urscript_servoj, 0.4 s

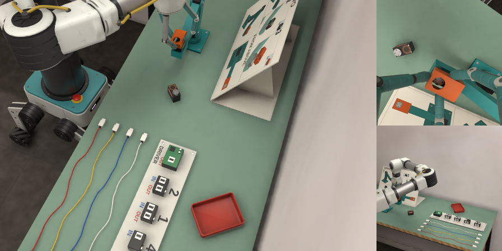R joints 112 35 -99 104 -82 79 154, 513 -26 152, 13 11 -99, -8 99 10, 34, tips 0 -21 198, 22 13 199, -20 12 199. Torso joints 275. Camera 846 -807 1095, -17 49 -86, 90 42 6
servoj([1.9600, 0.6100, -1.7194, 1.8205, -1.4233, 1.3870, 2.6940])
rq_move(206)
set_thumb([0.000, -0.021, 0.198])
set_index([0.022, 0.013, 0.199])
set_middle([-0.020, 0.012, 0.199])
set_torso([0.275])

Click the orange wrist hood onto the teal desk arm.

servoj([1.9505, 0.6121, -1.7240, 1.8254, -1.4399, 1.3733, 2.6976])
rq_move(228)
set_thumb([0.000, -0.010, 0.195])
set_index([0.005, 0.005, 0.193])
set_middle([-0.002, 0.003, 0.193])
